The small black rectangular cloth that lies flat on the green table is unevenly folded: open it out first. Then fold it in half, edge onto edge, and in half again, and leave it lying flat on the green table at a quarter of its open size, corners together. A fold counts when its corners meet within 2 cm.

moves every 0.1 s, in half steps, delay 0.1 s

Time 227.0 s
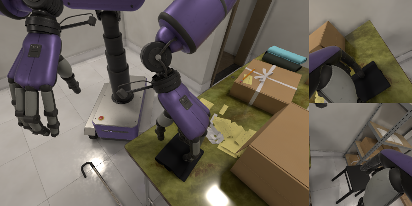C545 R424610354500600500492500400168t526481716i537682718m507683719r478684713l451681680e309516419 L524638333496600503423495564066t531489718i537370720m510424630r483429617l463432605e580495421

L502480503
L501490502
hold
L499498503
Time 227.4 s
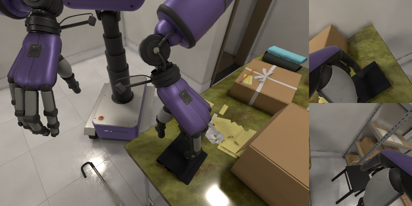C545 R424610354500600500492500400168t526481716i537682718m507683719r478684713l451681680e309516419 L524634333497600502423497564066t531489718i537370720m510424630r483429617l463432605e580493422

hold
hold
hold
Lt503478501i500502500
Lt502481502
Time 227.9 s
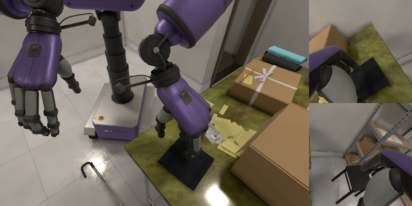C545 R424610354500600500492500400168t526481716i537682718m507683719r478684713l451681680e309516419 L524634333497600502423496564066t531489718i537370720m510424630r483429617l463432605e580493422

Lt501481501
Lt501482500
Lt502482500
Lt502483499
